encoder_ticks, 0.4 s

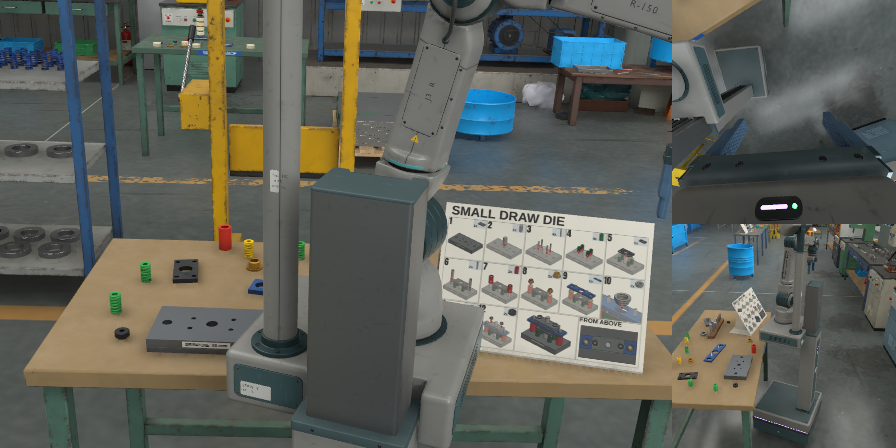R joints 100 5 2 97 0 78 -98, 0 -417 478, 0 0 -100, 0 -100 0, 110. Torso joints 615. Base. Camera -1019 -239 809, 88 29 -37, 32 -95 3
3189,2106,2074,3156,2044,2930,934,110,615,0,0,2048

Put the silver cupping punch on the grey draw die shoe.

3189,2106,2074,3156,2044,2930,933,110,615,16,1,2128
